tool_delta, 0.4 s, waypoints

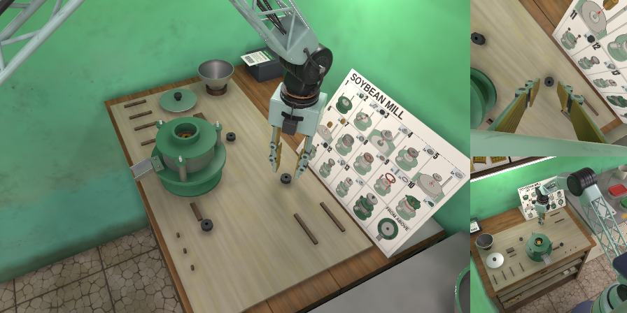R 146 757 696, -1 100 0, 91 1 -40, 50. Base. Camera 835, 0 72 70, 100 0 0

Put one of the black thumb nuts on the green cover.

R501501537499501499500 B500500500
